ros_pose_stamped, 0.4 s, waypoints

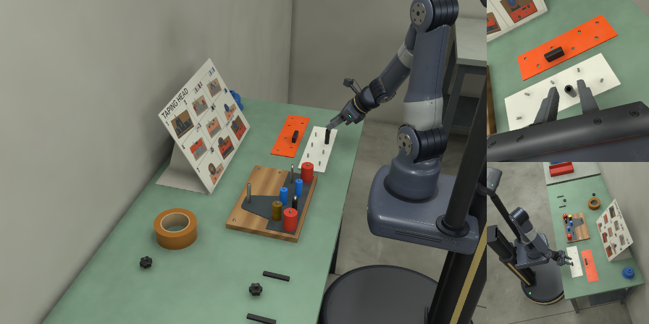R 343 -192 91, 66 -11 -74, -17 -99 -1, 32. Base. Camera 167 1325 997, 26 -77 -58, -95 -31 -1
pose: {position: {x: 0.3431, y: -0.1916, z: 0.0915}, orientation: {x: 0.930, y: -0.079, z: 0.359, w: 0.027}}
gripper: {position: 0.0323}
base: {forward: 0.0000, left: 0.0000, turn_left: 0.000}

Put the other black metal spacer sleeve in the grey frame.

pose: {position: {x: 0.3543, y: -0.1923, z: 0.0515}, orientation: {x: 0.929, y: -0.077, z: 0.360, w: 0.032}}
base: {forward: 0.0001, left: 0.0000, turn_left: 0.000}
